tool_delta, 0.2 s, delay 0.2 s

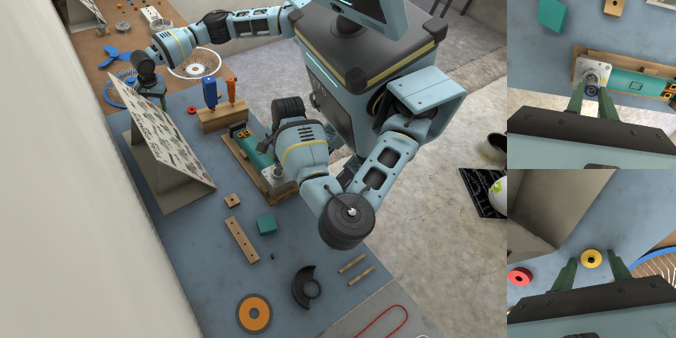R -377 846 927, 0 100 0, -100 0 8, 56. L 100 722 559, 0 100 0, -50 0 87, 26. Base. Camera 861, 2 81 59, 100 -3 0

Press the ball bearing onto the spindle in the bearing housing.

R500500500 L502499508500500500490
